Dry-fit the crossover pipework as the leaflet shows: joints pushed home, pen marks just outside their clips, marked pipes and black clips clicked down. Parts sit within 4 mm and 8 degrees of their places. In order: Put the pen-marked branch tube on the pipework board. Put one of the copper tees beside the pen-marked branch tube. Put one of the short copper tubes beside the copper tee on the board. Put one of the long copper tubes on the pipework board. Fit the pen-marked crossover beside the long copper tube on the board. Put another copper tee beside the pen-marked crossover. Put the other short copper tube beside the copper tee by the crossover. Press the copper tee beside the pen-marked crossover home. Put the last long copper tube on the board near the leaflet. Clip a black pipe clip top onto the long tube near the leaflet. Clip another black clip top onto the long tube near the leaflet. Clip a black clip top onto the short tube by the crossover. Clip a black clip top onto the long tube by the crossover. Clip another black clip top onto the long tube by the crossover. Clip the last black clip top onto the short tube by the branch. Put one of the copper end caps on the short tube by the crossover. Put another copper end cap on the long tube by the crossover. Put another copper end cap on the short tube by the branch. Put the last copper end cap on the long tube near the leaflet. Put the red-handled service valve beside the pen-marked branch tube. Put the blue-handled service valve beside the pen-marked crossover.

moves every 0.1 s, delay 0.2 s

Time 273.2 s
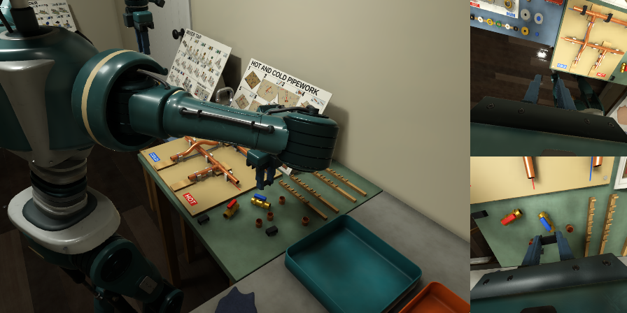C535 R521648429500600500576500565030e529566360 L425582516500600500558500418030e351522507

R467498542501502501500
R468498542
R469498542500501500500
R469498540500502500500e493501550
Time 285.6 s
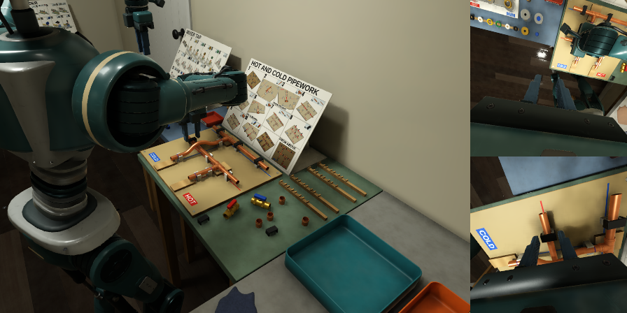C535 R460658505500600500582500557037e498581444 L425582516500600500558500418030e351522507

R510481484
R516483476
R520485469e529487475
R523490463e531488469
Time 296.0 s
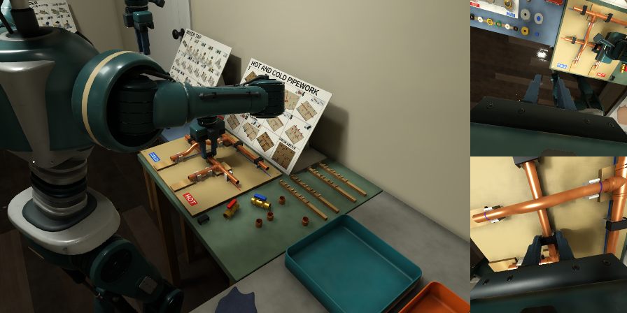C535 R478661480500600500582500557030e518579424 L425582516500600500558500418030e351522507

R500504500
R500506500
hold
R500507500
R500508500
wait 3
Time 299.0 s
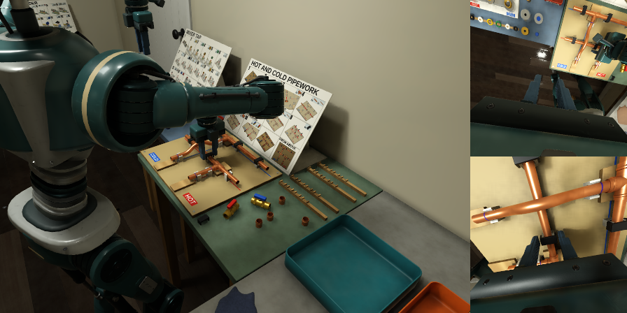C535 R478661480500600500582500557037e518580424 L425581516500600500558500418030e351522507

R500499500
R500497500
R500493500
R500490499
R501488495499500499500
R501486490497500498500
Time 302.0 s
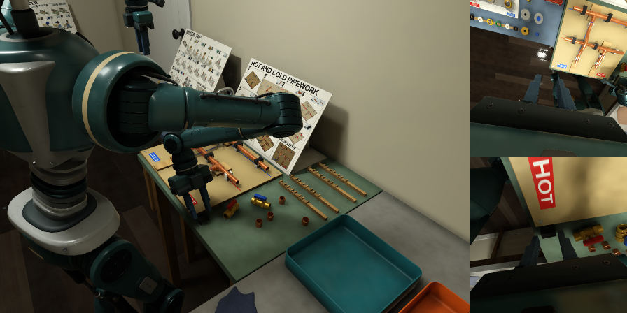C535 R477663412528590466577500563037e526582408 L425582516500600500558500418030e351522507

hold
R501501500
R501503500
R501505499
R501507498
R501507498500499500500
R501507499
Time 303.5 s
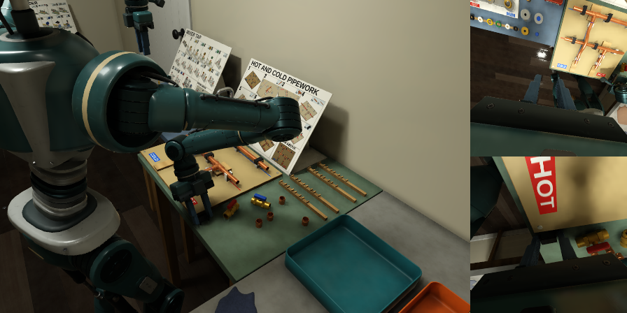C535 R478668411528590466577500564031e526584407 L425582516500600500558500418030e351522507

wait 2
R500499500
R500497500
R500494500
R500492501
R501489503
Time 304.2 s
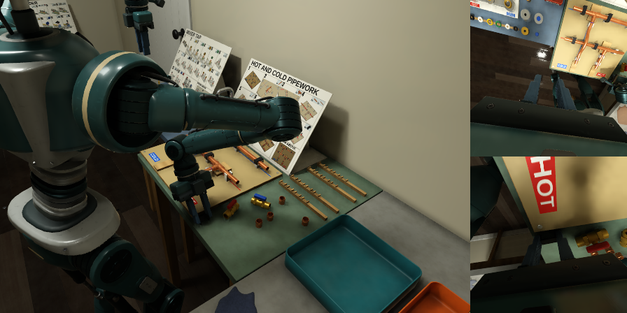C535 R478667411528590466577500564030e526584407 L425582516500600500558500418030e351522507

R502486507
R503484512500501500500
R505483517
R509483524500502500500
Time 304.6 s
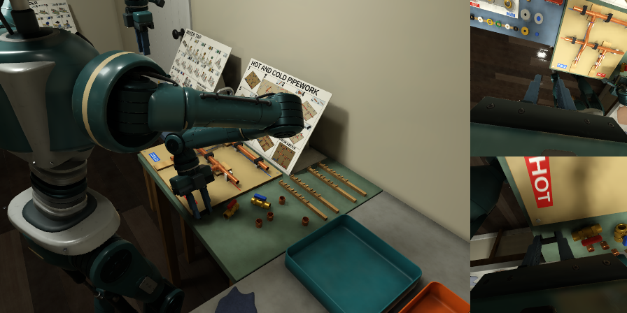C535 R479662413528590467577500564030e527581407 L425582516500600500558500418030e351522507

R511484529500502500500
R513487533500502500500
R514491536500502500500
R516493538500502500500
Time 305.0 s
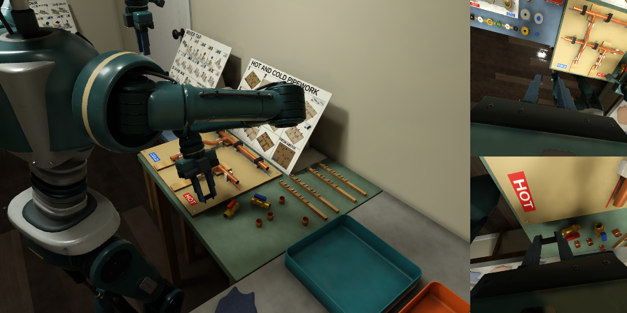C535 R482655423527590466578500562030e527575408 L425582516500600500558500418030e351522507

R517495539500502500500
R517497540
R516499538500501499500
R513501532501502499500
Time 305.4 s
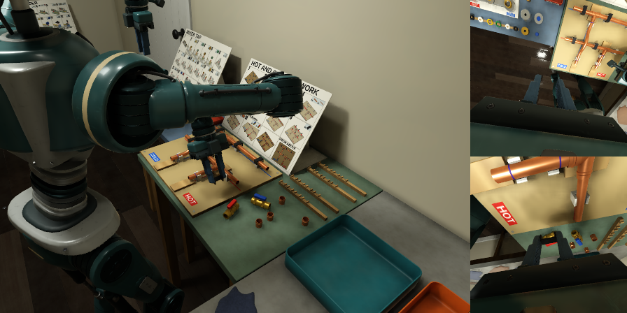C535 R489652439526590464580501559030e526572413 L425582516500600500558500418030e351522507

R510503525
R507506516
R504509509500500500500
R502509504
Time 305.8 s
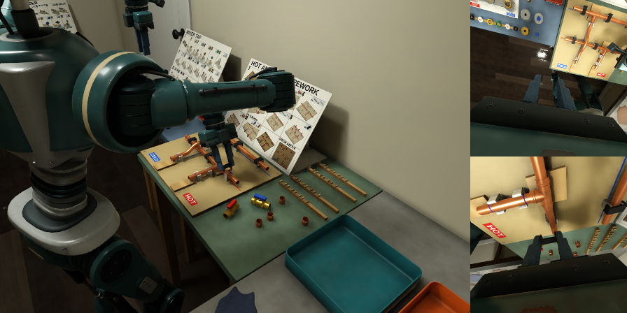C535 R495652453525590464582500558030e523572419 L425582516500600500558500418030e351522507

R501508501e498501503
R500506500
R500504500
hold
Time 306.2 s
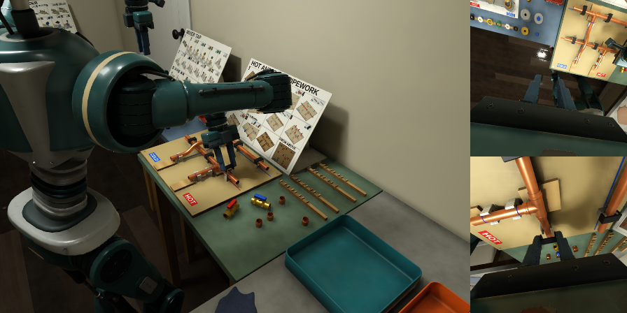C535 R496656456525590464582500558030e521574421 L425581516500600500558500418030e351522507

hold
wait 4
R499500499
R499501499
R499502499
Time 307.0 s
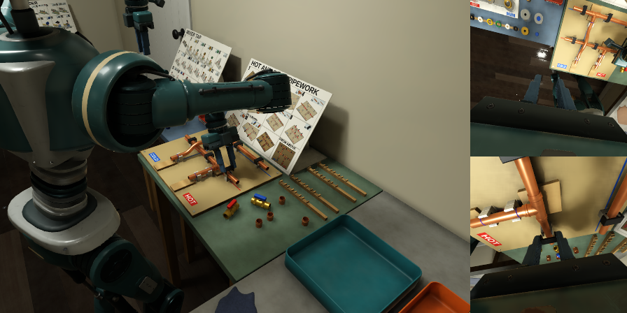C535 R496657456525590464582500558030e521574421 L425582516500600500558500418030e351522507

R499503500
R500503500
R500504500
R500505500
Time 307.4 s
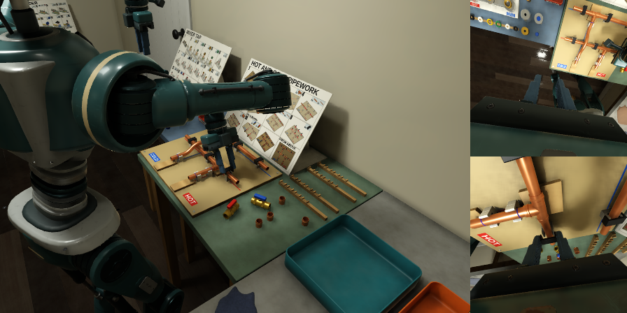C535 R495657455525590464582500558030e521575421 L425582516500600500558500418030e351522507

R500505500
R500504499
R500504499
R500504499
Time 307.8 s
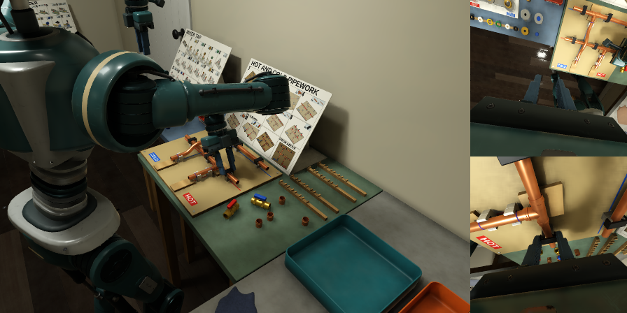C535 R495659455525590464582500557030e521576421 L425582516500600500558500418030e351522507

R500504499
R500504499
R500504499
R500505499
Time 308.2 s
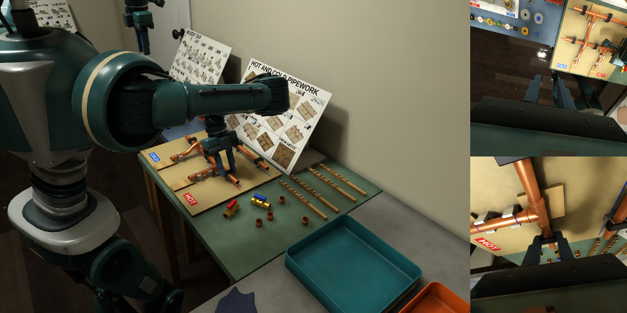C535 R495661455525590464582500558030e521577421 L425582516500600500558500418030e351522507

R500506498
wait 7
R500505499
R500504499
R500502499
R499501499
R499500500
R499499500
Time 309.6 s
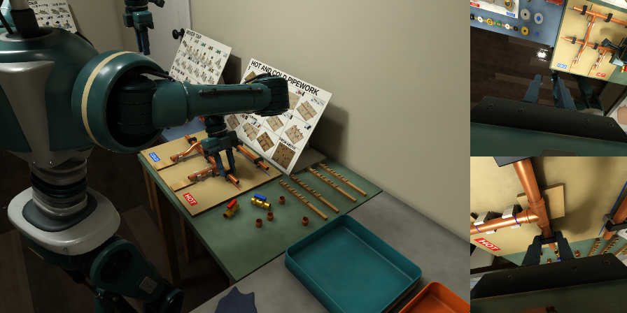C535 R495661455526590464582500558030e520577421 L425582516500600500558500418030e351522507

R499498500
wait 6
R499499500500500500515
R499499500500500500507
hold
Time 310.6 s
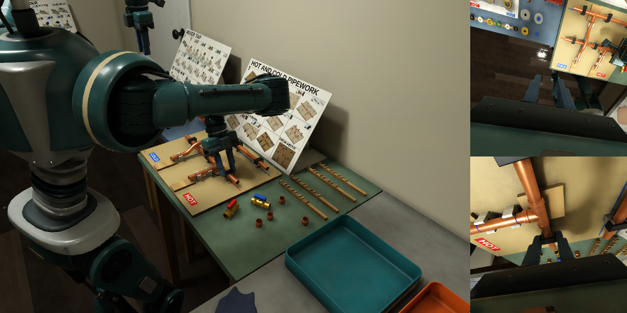C535 R495661455525590464582500558030e521577421 L425582516500600500558500418030e351522507

hold
hold
hold
R500499500
R500497501
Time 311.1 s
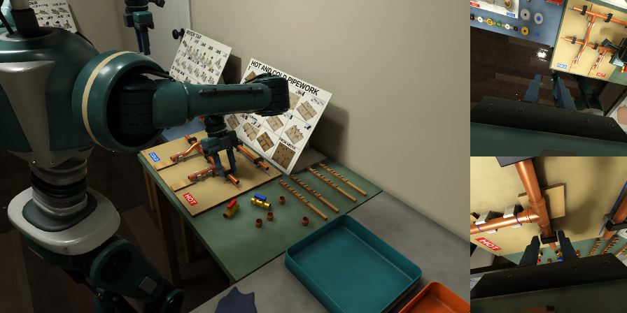C535 R495660455525590464582500558037e521577421 L425582516500600500558500418030e351522507

R499494501
R499491501
R501489501499500499500
R505488499498500499503
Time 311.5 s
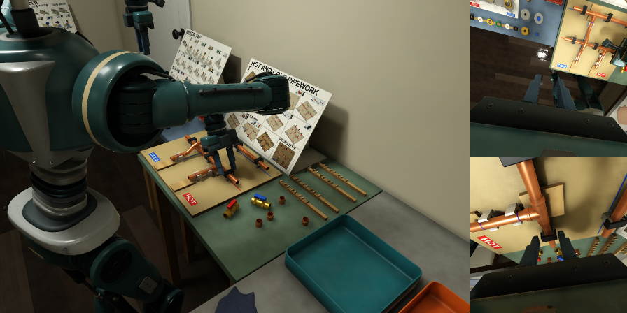C535 R495658456525590464582500558037e521576421 L425582516500600500558500418030e351522507

R513488495496500497500
R521490490494501496495
R530493484491501494500e504492495
R538494480489500492493e504492495
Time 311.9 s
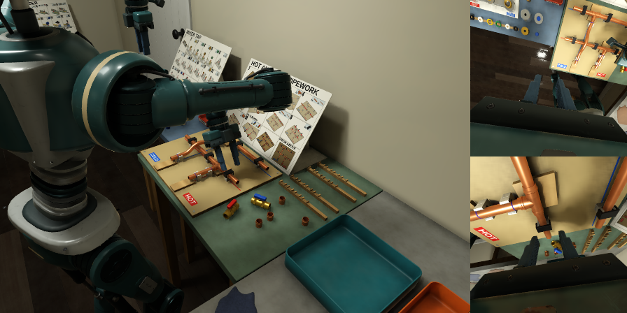C535 R499653454528587460582500558040e521573421 L425582516500600500558500418030e351522507

R541495478488499492500
R542495478488500492500
R540496479488500492500
R536498480489500492500
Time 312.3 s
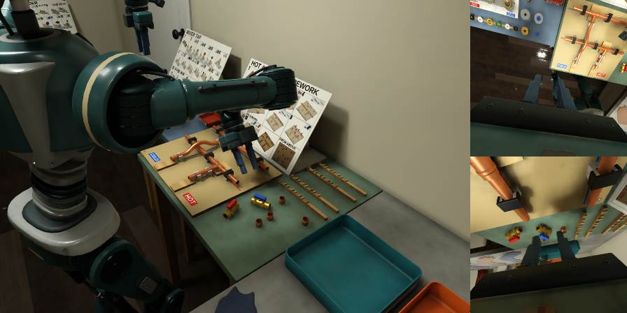C535 R515651446537576447582500558033e523571418 L425582516500600500558500418030e351522507

R530502483492500494500
R523506485494500496503
R516510489496500497500e499503500
R510513492498499498495
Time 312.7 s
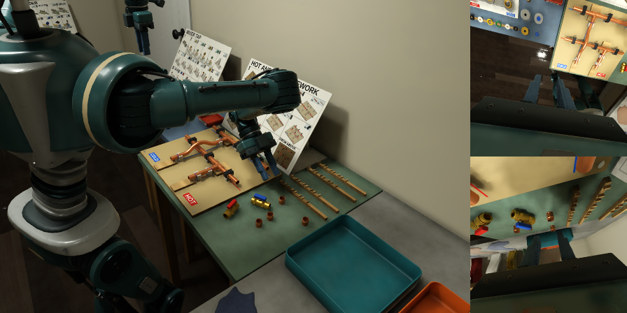C535 R530651438544564437582500557033e525571415 L425582516500600500558500418030e351522507

R506514493
R505514493
R504513495
R504511496
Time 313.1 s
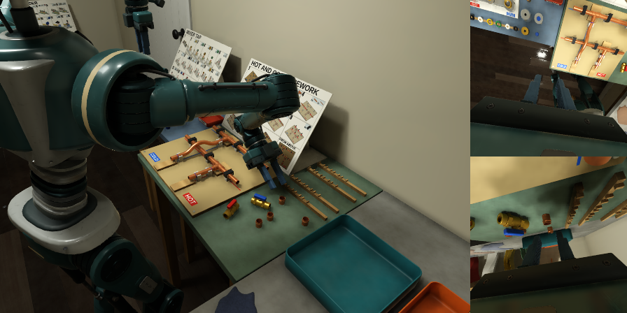C535 R534656434546561435582500558031e524574415 L425582516500600500558500418030e351521507

R502507497
R501504498
hold
R500501500
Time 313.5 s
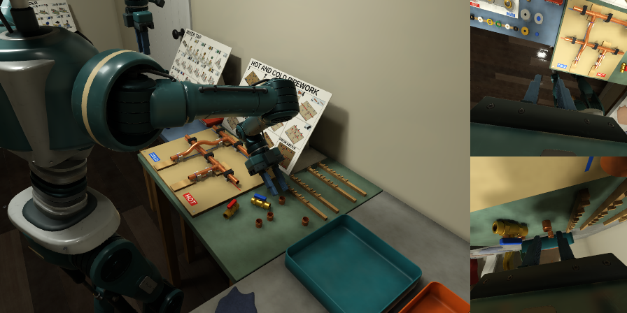C535 R535660432546561435582500558031e524576414 L425582516500600500558500418030e351521507

hold
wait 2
R500500500
R501502500
R501504499
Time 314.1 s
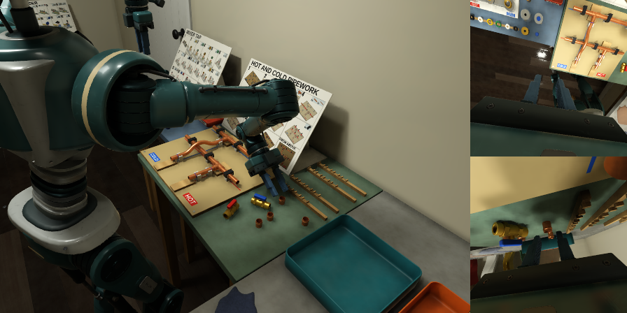C535 R536661432546561436582500558031e524577414 L425582516500600500558500418030e351521507

R501505498
R501506498499500499500
R501506498
R501506498499500499500
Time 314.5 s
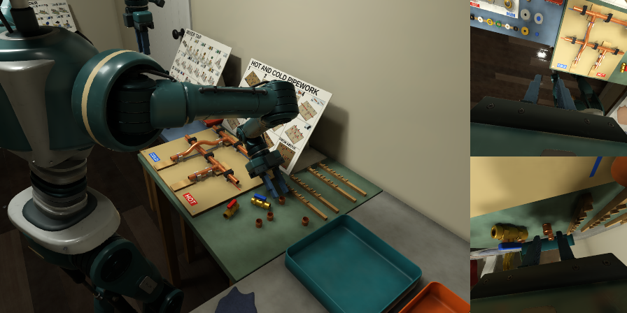C535 R536662432546561435582500558031e524577414 L425582516500600500558500418030e351521507

R502506498
R502506498499500500500
R501505498499500500500
R500504499
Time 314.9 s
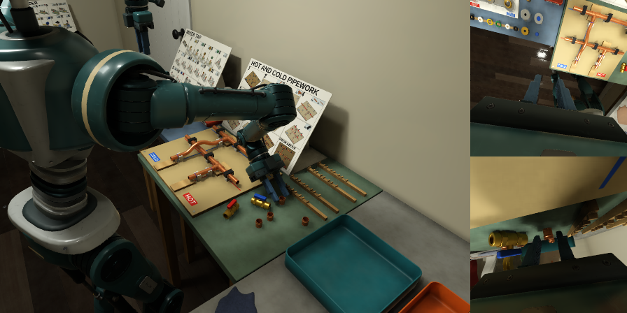C535 R537665431546560434582500558031e523579415 L425582516500600500558500418030e351521507

R500503500
hold
R500500500
R500500500500500500469
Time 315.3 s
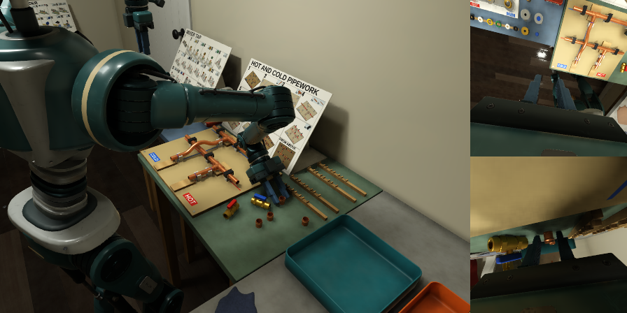C535 R537667430546559434582500558031e523581415 L425582516500600500558500418030e351521507

hold
hold
hold
hold
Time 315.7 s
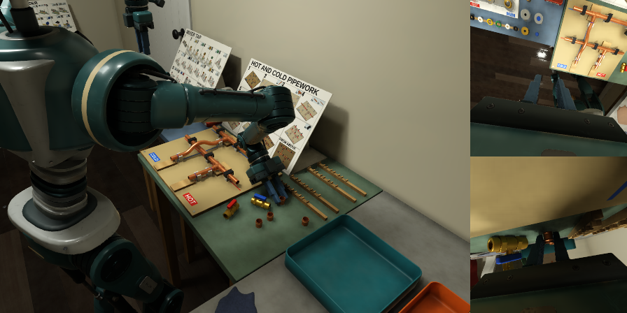C535 R537667430546559434582500558019e523581415 L425582516500600500558500418030e351521507

hold
R500498500
R500496501
R499494501
R498491502
R497487505501500501500
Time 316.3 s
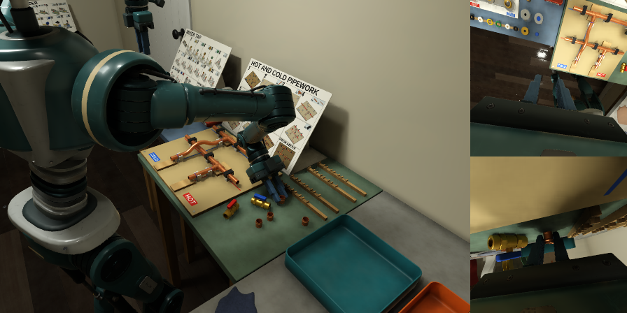C535 R537665431546559434582500558019e523580415 L425582516500600500558500418030e351521507

R496484508503500502500
R495481511506501504500
R493479514509501506500e507479492
R491477519512500508500e508478489
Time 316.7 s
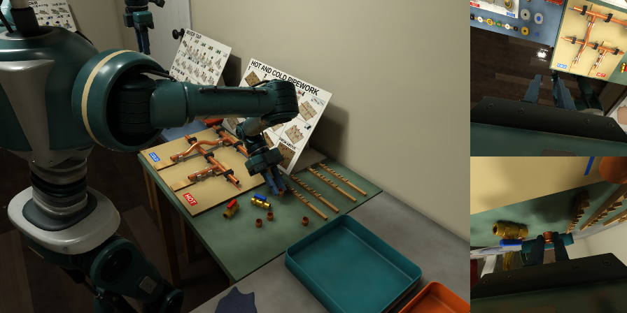C535 R535660433545562436582500558019e524577414 L425582516500600500558500418030e351521507

R488478524514500510500e507481487
R485481529515500511500
R482485534515500511500
R478492539515500510500
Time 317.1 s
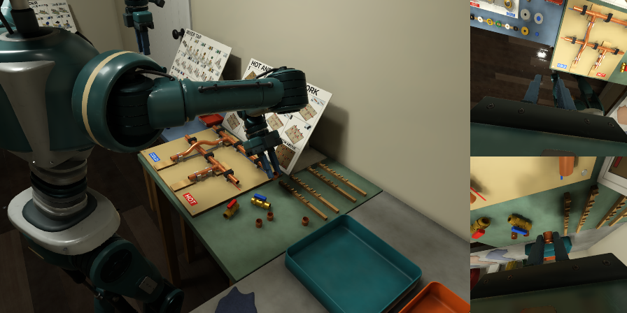C535 R531650442536579449582500557019e527568409 L425581516500600500558500418030e351522507

R475496544515500511500
R474499546516500511500
R473500547516500511500e495502512
R472500548516500511500
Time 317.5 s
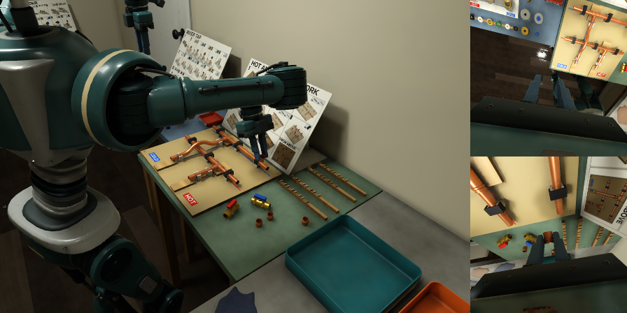C535 R521647460521593469582500557019e527566410 L425582516500600500558500418030e351521507

R472499549516500511500
R472500549516500511500
R472500549516500511500
R472499548516500510500e491508515
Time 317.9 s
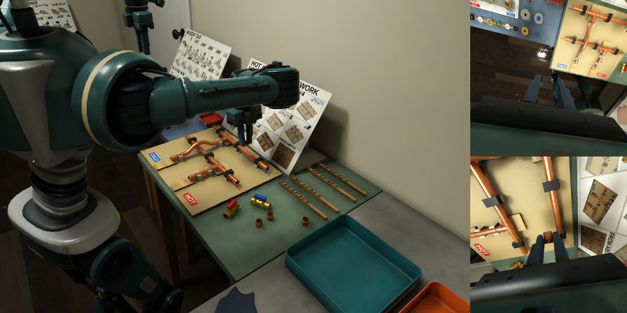C535 R508646481505599492582501557019e525569416 L425582516500600500558500418030e351521507

R472498548516501510500e490508515
R473497548516501511500e490511514
R474498547516500511500e489514513
R474499546516500510500e487516514
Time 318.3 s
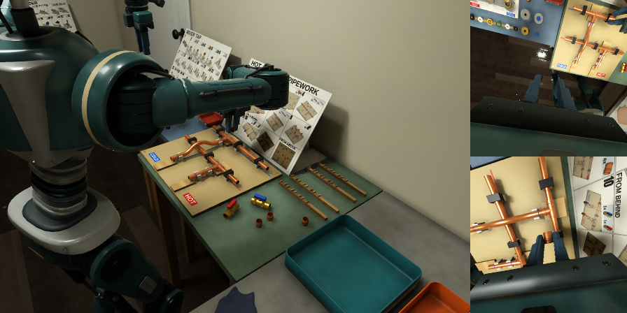C535 R496646502489598515582500557019e520573423 L425581516500600500558500418030e351521507

R474501544515500510500e484517515
R476507541513500509500e482519516
R480512537512500507500e480520516
R484517531509500505500
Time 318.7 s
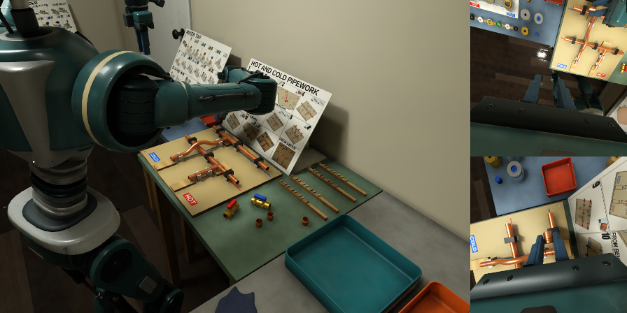C535 R484646522474590536582501557019e514579429 L425581516500600500558500418030e351522507

R488520524507500504500
R491521517505500503500
R495519512503500502500
R498517506
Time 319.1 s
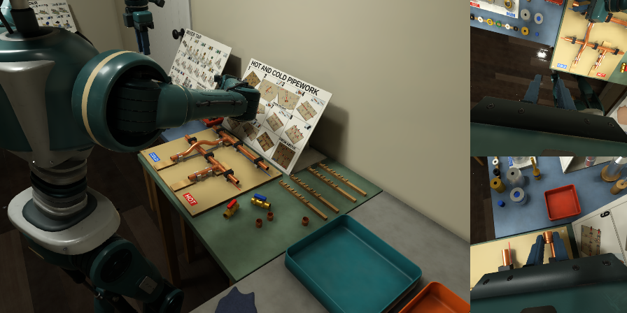C535 R478653534467582546582500557019e505588436 L425582516500600500558500418030e351522507

R499515502
R500512500
R500509499
R500506499
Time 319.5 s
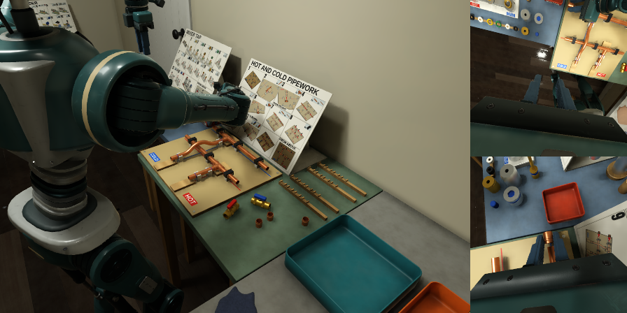C535 R477660537466581548582500557019e498593439 L425582516500600500558500418030e351522507

R500504500
R500502500
hold
hold
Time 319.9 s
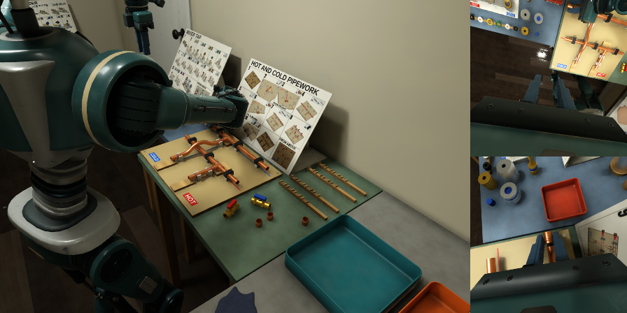C535 R477662536466581548582500557019e497594439 L425582516500600500558500418030e351522507

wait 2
R501500500
hold
R501500499
R502500498
R502500498
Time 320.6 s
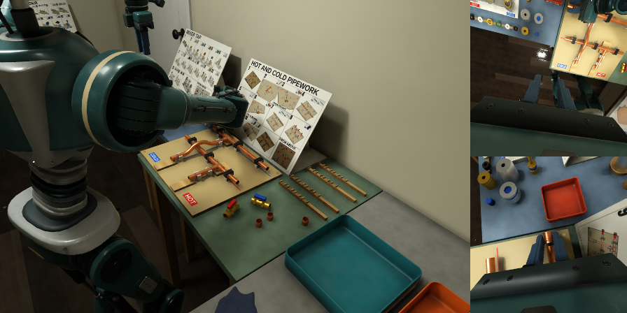C535 R477662536466581548582500557019e497595439 L425582516500600500558500418030e351522507

R501500498
R501500498
R502500498
R502500498
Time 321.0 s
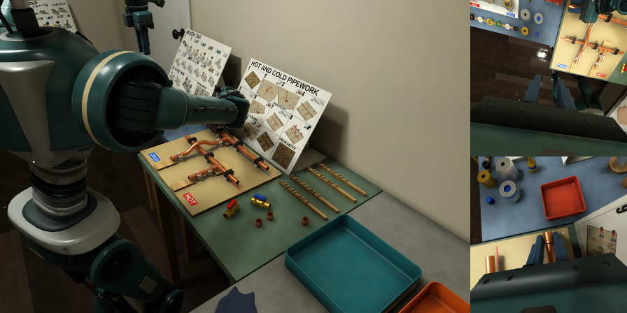C535 R478662536466581548582500557019e498595438 L425582516500600500558500418030e351522507

R501500498
R501500497
R502500497
R503500497
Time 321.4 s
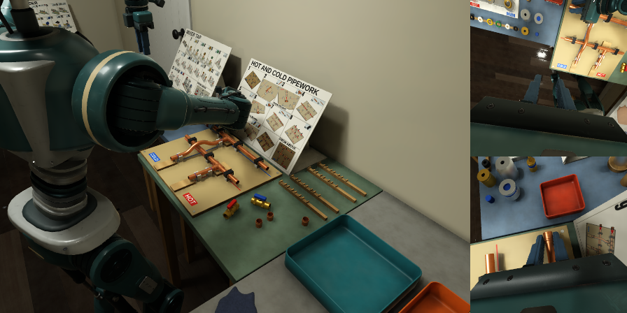C535 R478662535466581548582500557019e499595437 L425582516500600500558500418030e351522507

R503499496
R502500496
R503500496
R503500497
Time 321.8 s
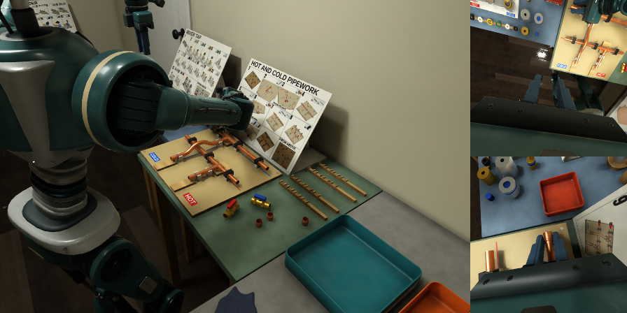C535 R479662533466581548582500557019e501595436 L425582516500600500558500418030e351522507

R502500497
R502500497
R502500497
R502500497
